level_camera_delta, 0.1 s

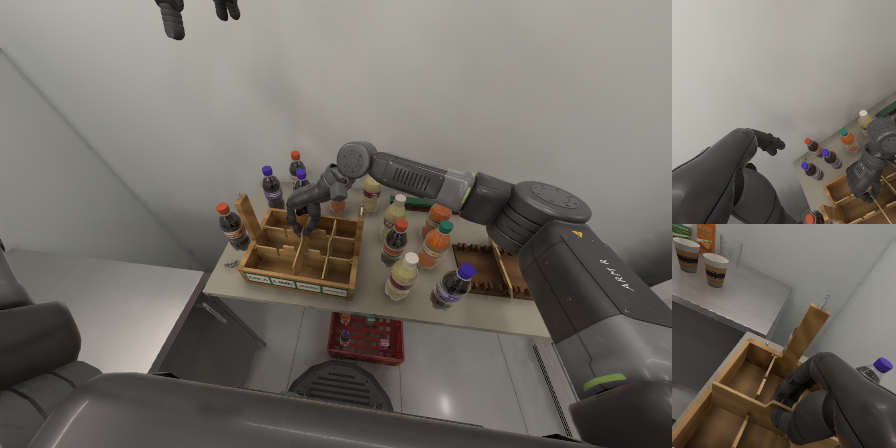R -82 436 342, -11 96 -24, -98 -6 20, 0, tips 15 38 124, 23 52 125, 6 52 125, -10 43 56, -22 42 51. L -148 42 341, 0 100 0, -12 0 -99, 96, tips 15 12 123, 24 -105 124, 6 -106 125, -10 -40 66, -22 -39 60. Head 7 50. Camera 1483, 0 77 64, 100 0 0

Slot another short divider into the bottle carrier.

R500506499500500500501t502513496i498493497m499493497r500500500l500500500 L500500500t500500500i500500500m500500500r500500500l501500501
